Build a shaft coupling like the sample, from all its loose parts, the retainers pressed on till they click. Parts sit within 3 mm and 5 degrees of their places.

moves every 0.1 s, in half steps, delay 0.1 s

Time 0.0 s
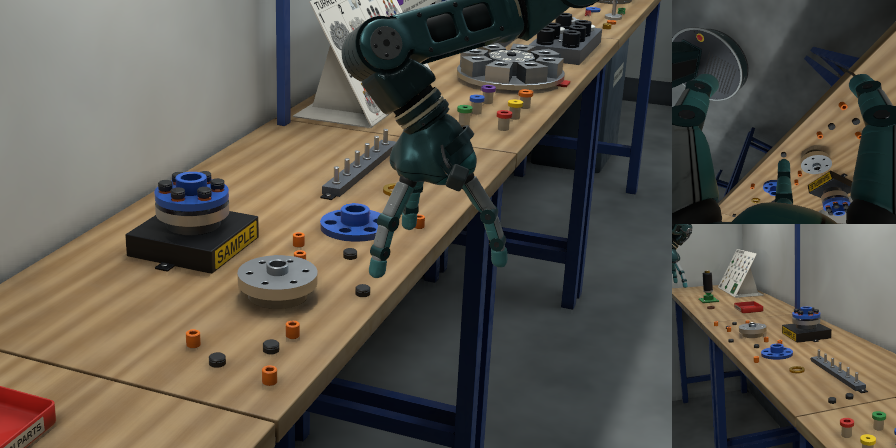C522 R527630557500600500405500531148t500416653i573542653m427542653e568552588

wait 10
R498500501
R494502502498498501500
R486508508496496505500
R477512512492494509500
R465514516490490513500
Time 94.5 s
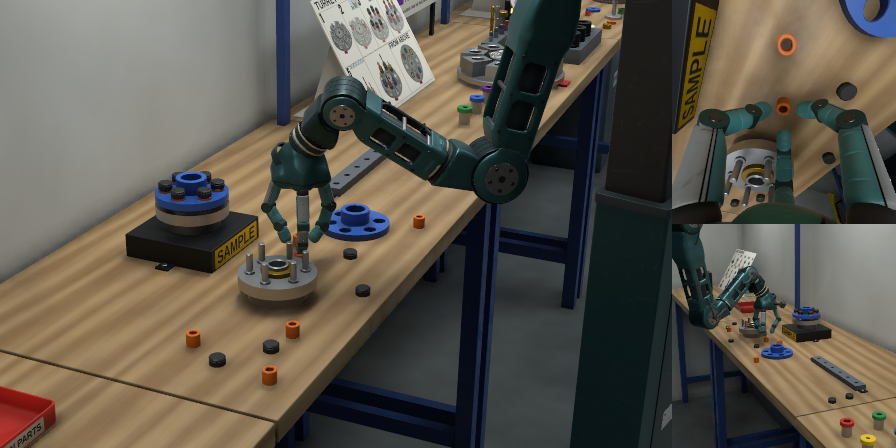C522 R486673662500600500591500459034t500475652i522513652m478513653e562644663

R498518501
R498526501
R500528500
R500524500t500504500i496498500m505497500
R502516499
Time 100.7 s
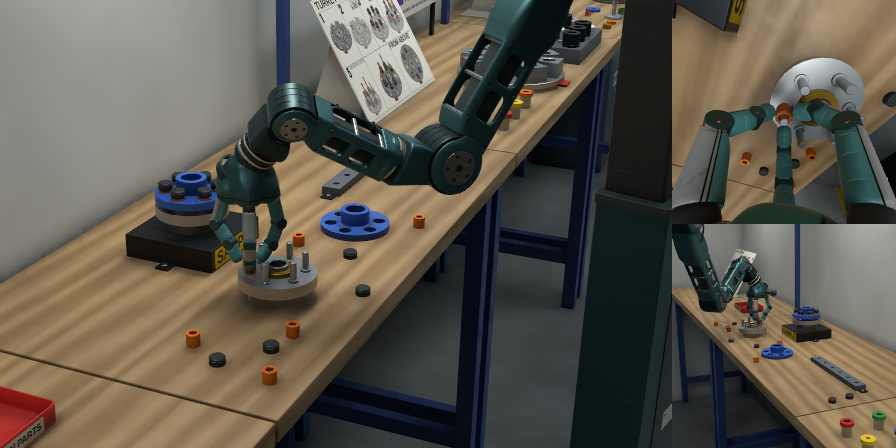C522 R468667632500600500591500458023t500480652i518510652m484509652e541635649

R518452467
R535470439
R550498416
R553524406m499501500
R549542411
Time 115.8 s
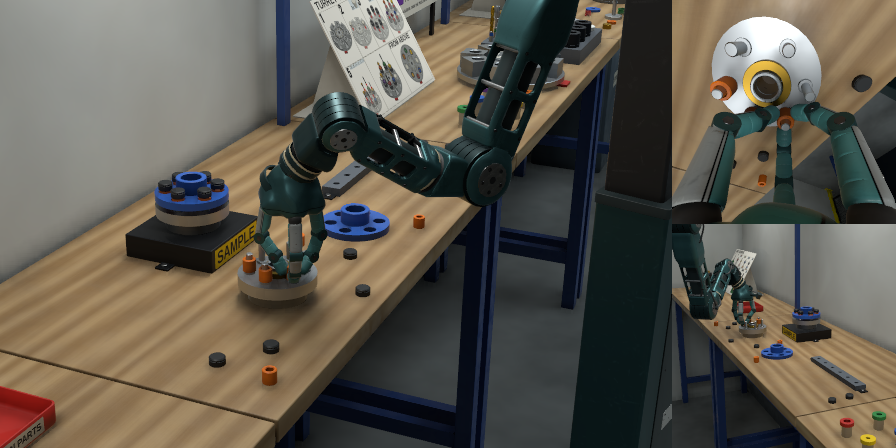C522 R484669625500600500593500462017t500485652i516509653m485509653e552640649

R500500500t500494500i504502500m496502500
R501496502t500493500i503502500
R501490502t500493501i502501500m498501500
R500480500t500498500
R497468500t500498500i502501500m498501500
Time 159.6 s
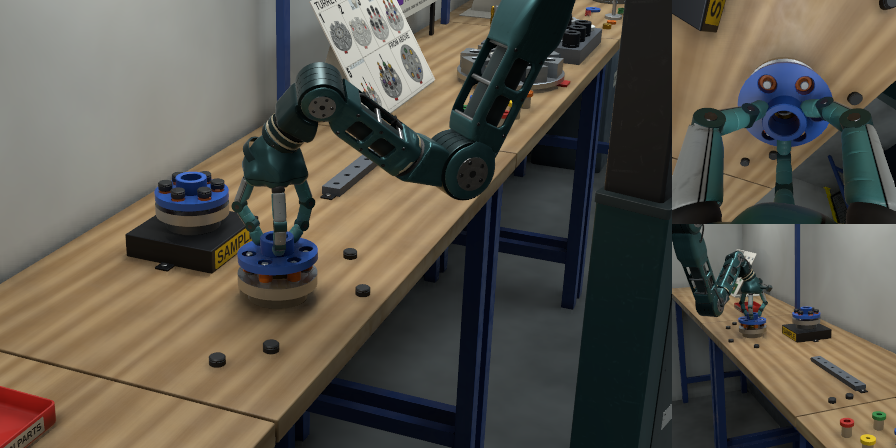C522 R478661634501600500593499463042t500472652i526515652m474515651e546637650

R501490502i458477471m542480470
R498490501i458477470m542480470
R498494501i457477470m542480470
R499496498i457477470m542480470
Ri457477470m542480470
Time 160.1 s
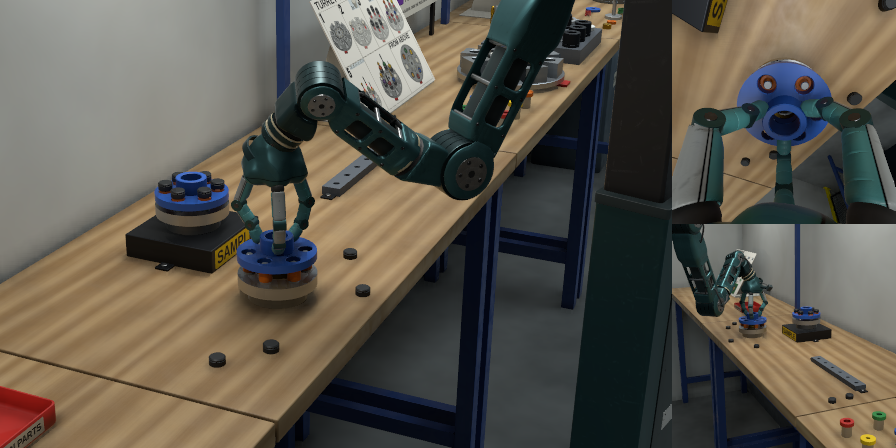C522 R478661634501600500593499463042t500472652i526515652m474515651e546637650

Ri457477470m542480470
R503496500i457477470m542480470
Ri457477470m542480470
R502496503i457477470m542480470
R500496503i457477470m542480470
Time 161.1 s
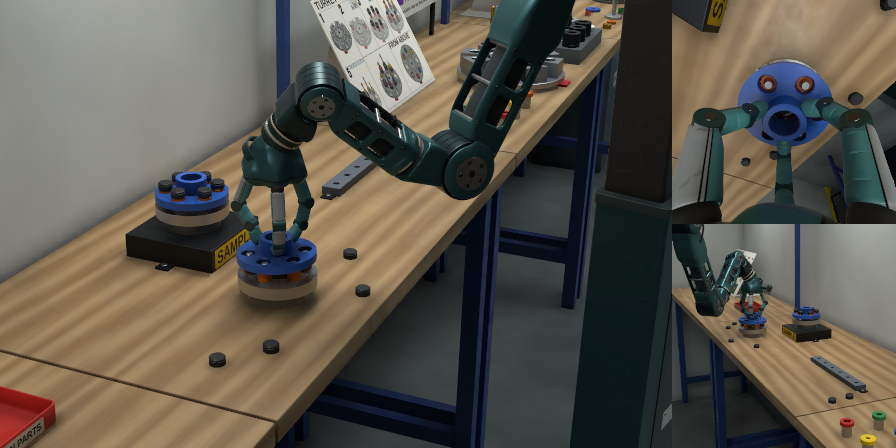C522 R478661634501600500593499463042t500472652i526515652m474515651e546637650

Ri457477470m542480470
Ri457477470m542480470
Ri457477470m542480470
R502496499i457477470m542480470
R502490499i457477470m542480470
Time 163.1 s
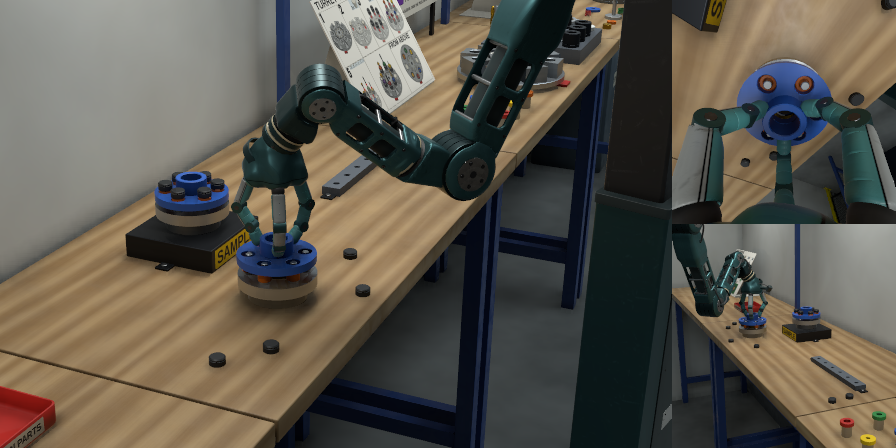C522 R478662634500600500593500463042t500472652i526515652m474515651e546638650

Ri457477469m543481469
Ri457477469m543481469
R503496500i457477469m543481470
R503500500i457477469m543481470
R503502500t500532483i457477469m543481470
R503504500i457477469m543481470
R503504500i457477469m543481470
R503504500i457477469m543481470
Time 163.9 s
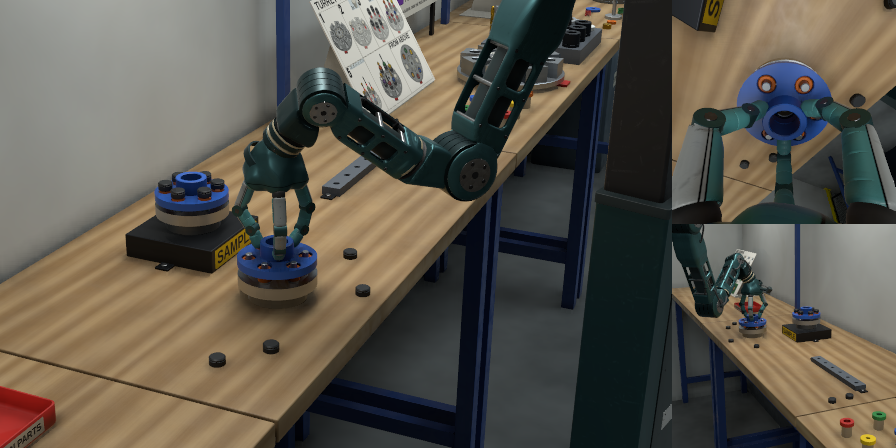C522 R478663634500600500593500463042t500472652i526515652m474515651e547638651

R503502500i457477469m543481470
Ri456477469m543481470
Ri456477469m543481469
Ri457477469m543481469
Ri457477469m543481470
R501502502t500517493i475487488m525489488
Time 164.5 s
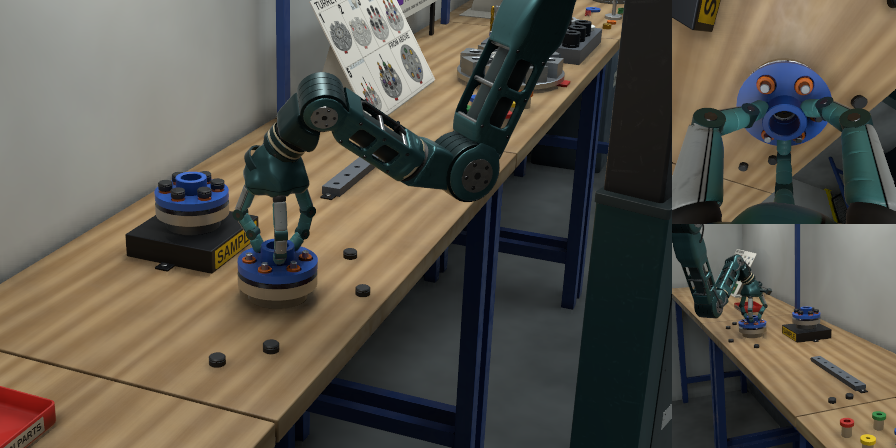C522 R478665634500600500593500463042t500472652i526515652m474515651e548638651

Rt500499500i499500500m501500500
Ri501500500m499500500
Rt500499500i501501500m499500500
Rt500499500i501501500m499500500
Rt500498500i502501500m499501500
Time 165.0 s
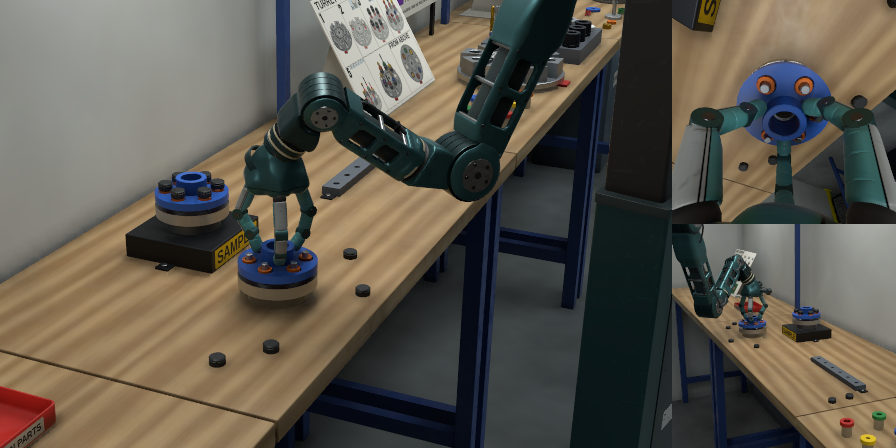C522 R478665634500600500593500463047t500469652i528516652m472516652e548638651

Rt500496500i503502500m498501500
Rt500497500i502501500
hold
Rt500499500i501501500
Rt500499500
R500498500
Rt500499500m499500500
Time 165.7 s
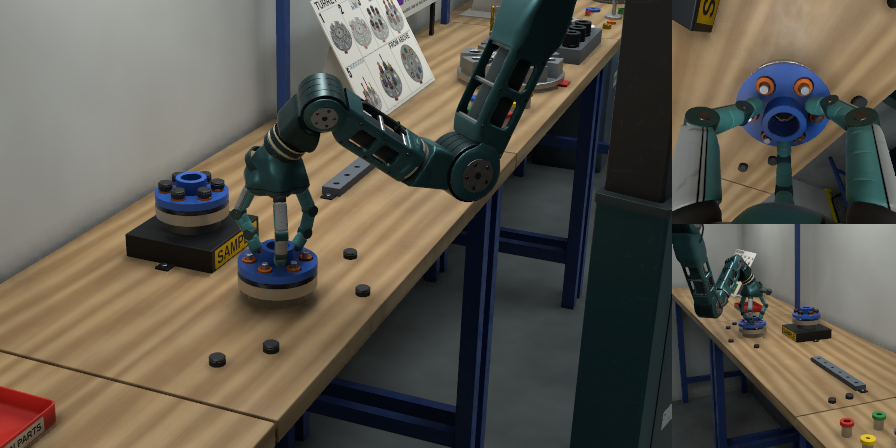C522 R479665634500600500593500463054t500465652i531518653m470518652e548639651

hold
R500496500
R499494498
R499488498
R500478500
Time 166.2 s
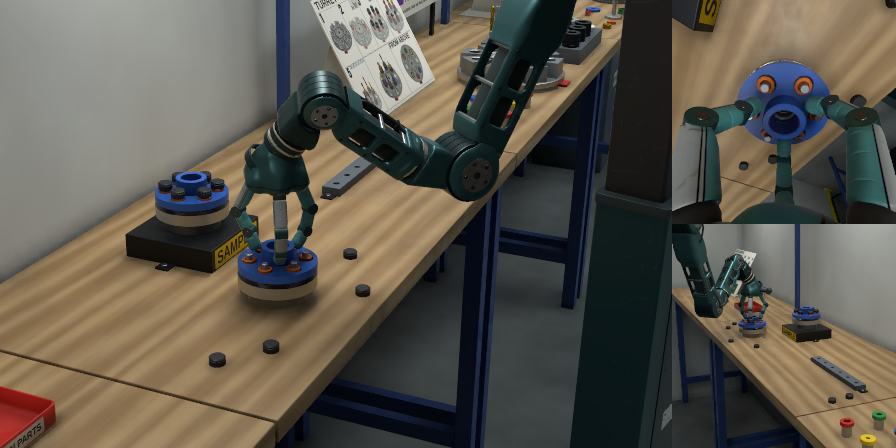C522 R479664634500600500593500463055t500464652i531518653m469518652e548638651

R506466501t500505500i496497500m504498500
R515458504t500510500m508495500
R536464505t500504500m505497500
R565482504t500504500i496497500m504498500
R584506500t500502500i496497500m503498500
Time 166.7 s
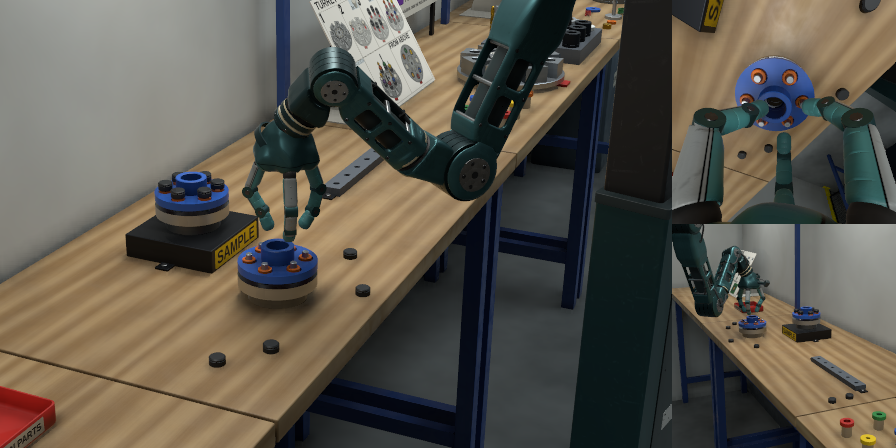C522 R484655635500600500593500463043t500471652i527516652m475515652e547638650

R587526500t500501500i499499500m501500500
R582542504t500504499i495497498m506497498
R576554506t500501500i498499500m501499500
R564560505502498499500t500503499i494497498m504497499
R545558504t500507497i490494496m509495496
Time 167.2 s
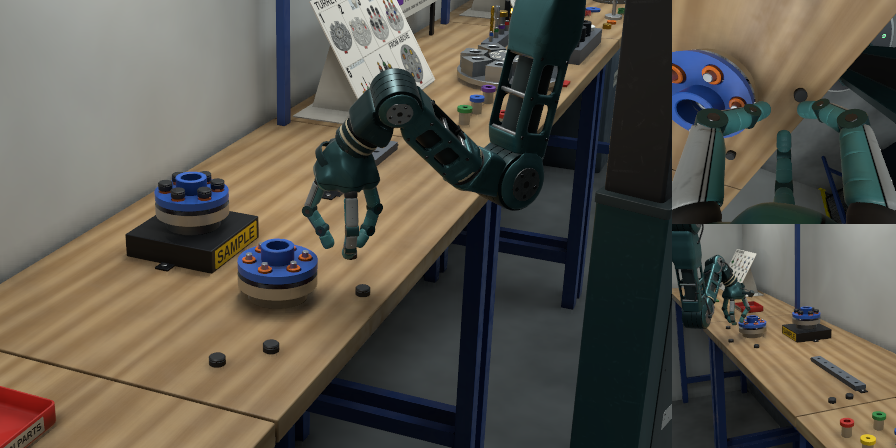C522 R506665635500600500593500463034t500474652i522513652m478512651e566644657

R527550503t500501500i498499500m501499500
R514538502t500498502i504502502m497502502
R506524501
hold
Rt500499500
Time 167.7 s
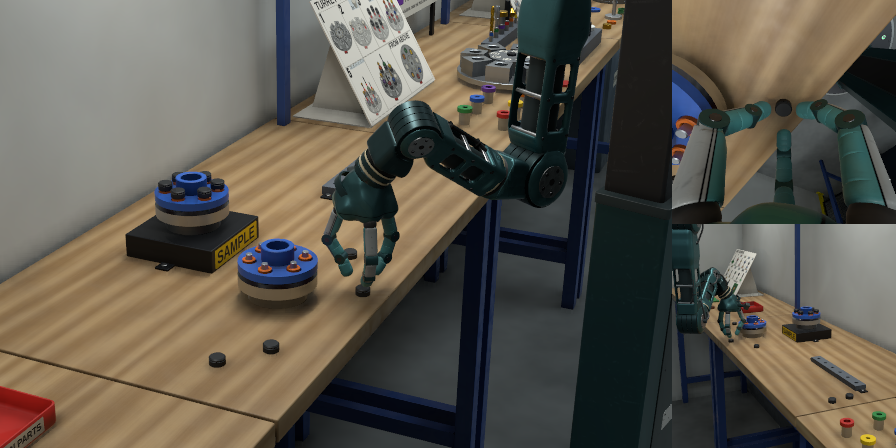C522 R511675636500600501593500464034t500474653i522513652m479512652e576646663

hold
hold
R500500500
hold
R499502498
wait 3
R500510500
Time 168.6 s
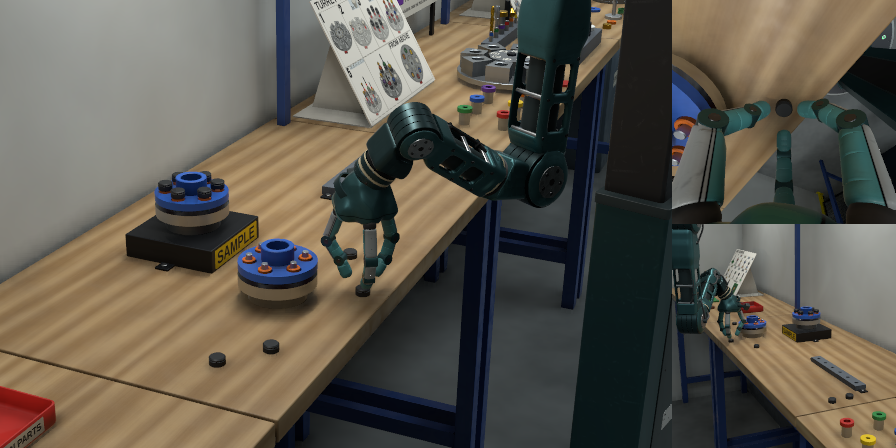C522 R511675636500600501593500464036t500474652i523513652m478513653e576646663

R500520500
R500526500
R500524500t500503500i498499500m503498500
R500518500t500505500i496498500m505497500
R500510500t500505500i496497500
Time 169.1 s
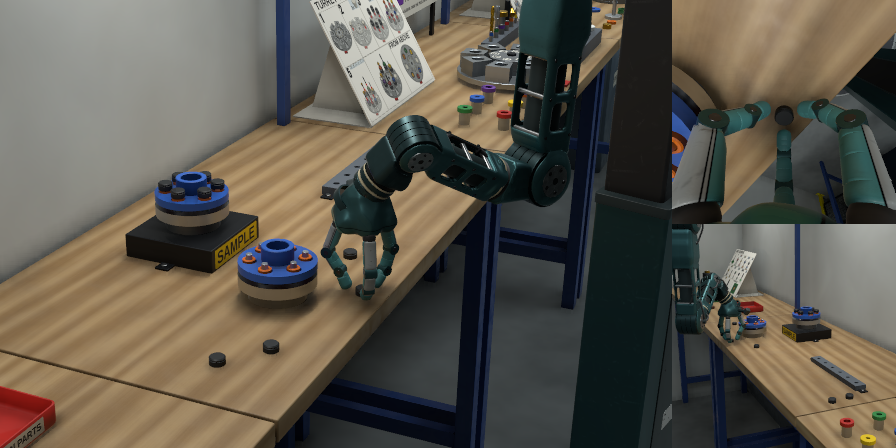C522 R511680636500600501593500464033t500475652i522513653m479512653e578646664

R500504500t500505500i496497500m505497500
Rt500505500i496497500m504497500
Rt500505500i496497500m504497500
Rt500505500i496497500m505497500
Rt500501500i499500500m501500500
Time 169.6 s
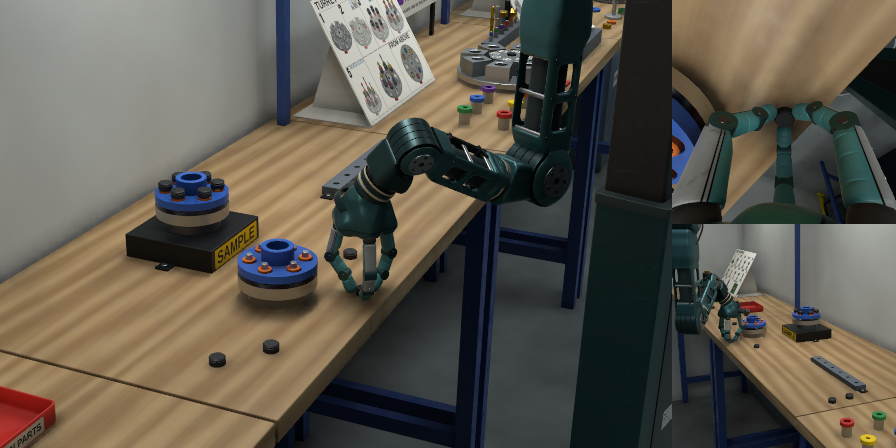C522 R511681635500600500593500464020t500482653i517510653m485509653e578646664

Rt500505498i494496497m506496497
R501500502t500509495i488493493m512493493
R501496502t500512494i484491491m516491491
R500486500
R500478500m514492492
R500468500
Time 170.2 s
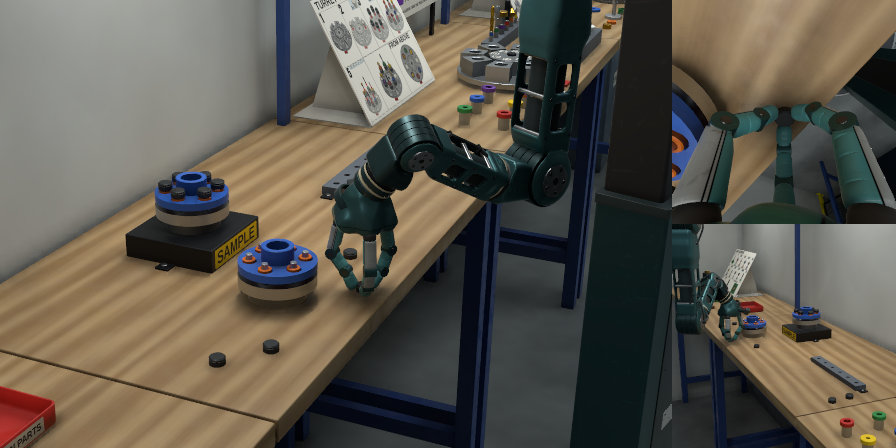C522 R511679636500600500593500464017t500484652i516509652m486508652e578646664

R500464500
R500476500
hold
hold
hold
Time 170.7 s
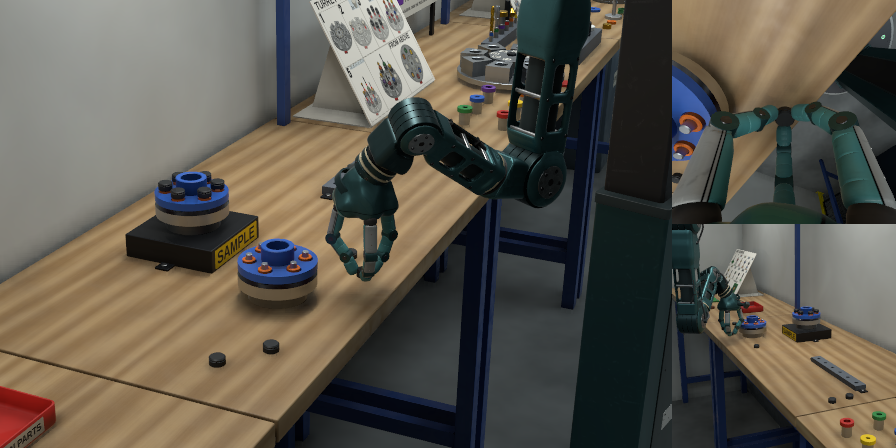C522 R511674636500600500593500464017t500484652i516509652m486508652e576646663

R490474500500494500500
R476450498500488500500
R449436495500484500500
R424436494500480500500
R406442490500478500500
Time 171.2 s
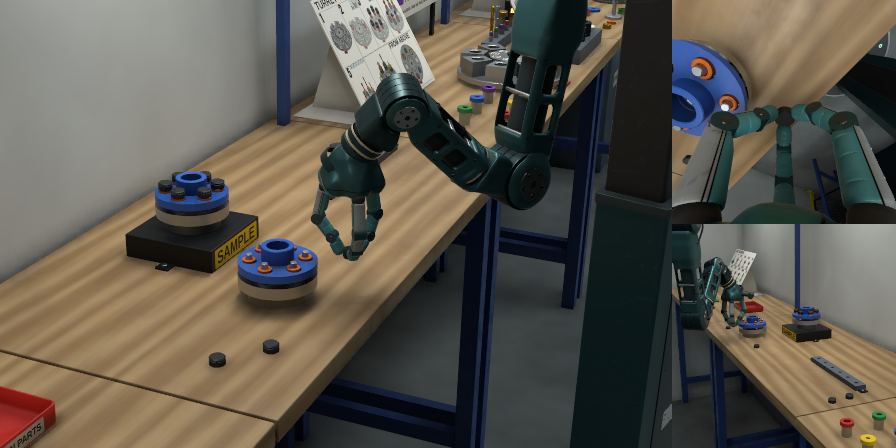C522 R504663635500600500596500473017t500484652i516509652m487508652e569645658

R397454489500478500500
R393468490500480500500
R392482493500480500500
R406504495498478501500
R426524495498480501500
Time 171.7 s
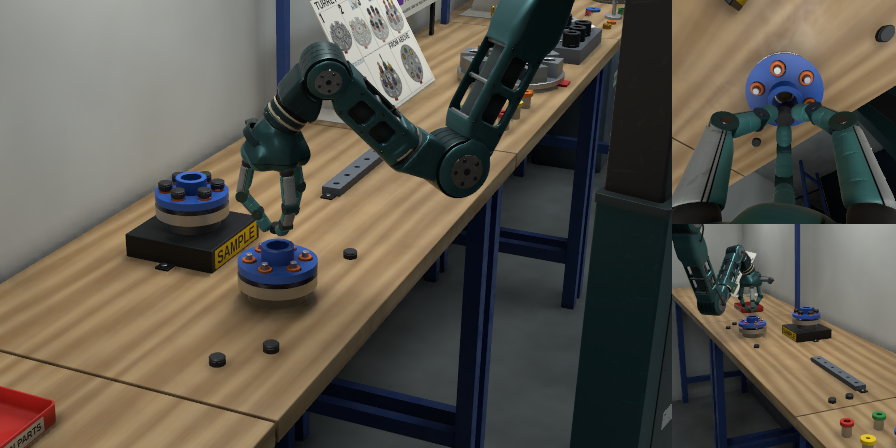C522 R476654633501600501600499492017t500484652i516509652m487508652e544637651

R458532497500484503500
R482532496500488503500
R498524497
R502516499
hold
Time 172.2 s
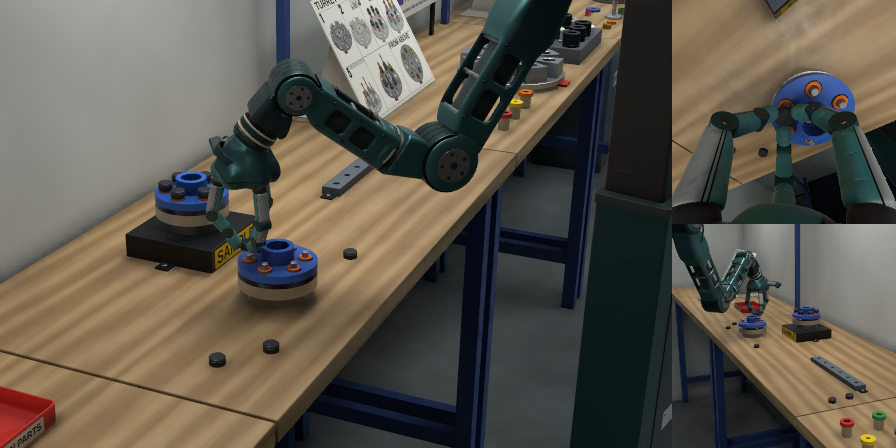C522 R468661632500600500600500504017t500484652i516509652m487508652e540635651

R501504502498500501500
hold
R500500500
Ri486491492m513493493
R500502500
R501506502
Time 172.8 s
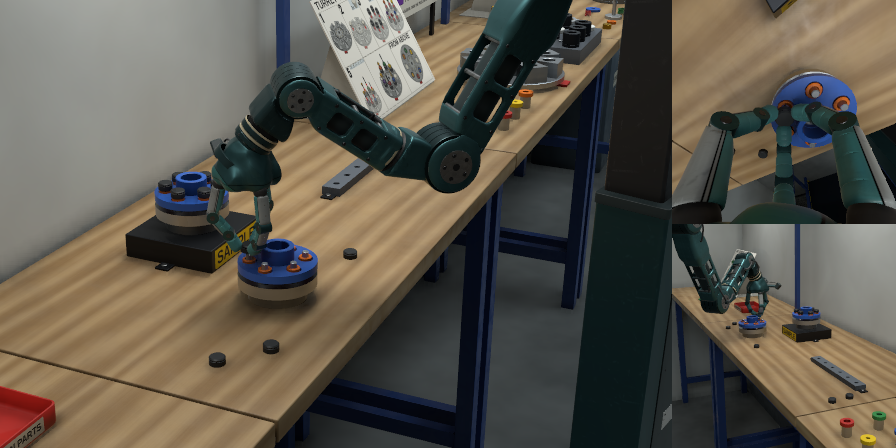C522 R468662632500600500600500504017t500484652i516509652m487508652e541635652

R502508503i486490492m513493493
R501508502
R501508502
R501506502
Ri486490492m513493493
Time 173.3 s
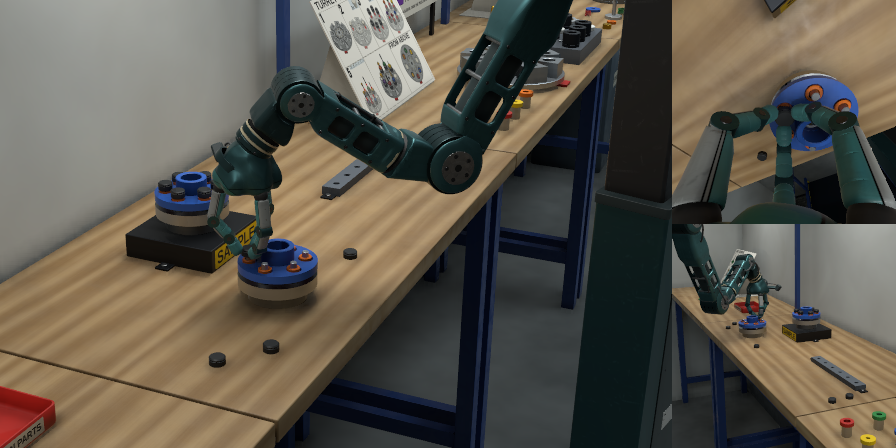C522 R468664632500600500600500504017t500484652i516509652m487508652e542636652

R500502500i486490492m513494493
Ri486490492m513494493
Ri486490492m513494493
Ri486490492m513494493
R500502500i486490492m513494493
R502506499i486490492m513494493
